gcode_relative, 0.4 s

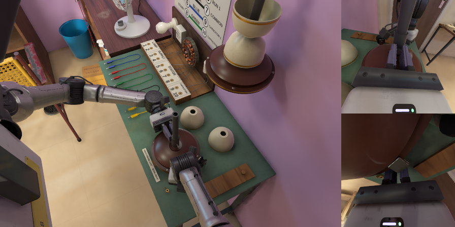R 450 -21 13, 0 -1 -100, 81 -58 1, 11. L 480 132 107, 0 -100 -1, -100 0 0, 12. Base. Camera 308 -250 866, 23 52 -83, 90 -43 -2

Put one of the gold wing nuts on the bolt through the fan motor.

T1 G91 G1 X-0.6 Y-0.1 Z39.0 A0.3 B0.4 C-0.2 S0.0
T2 G91 G1 X0.0 Y0.0 Z0.0 A-0.1 B5.4 C0.0 S0.0
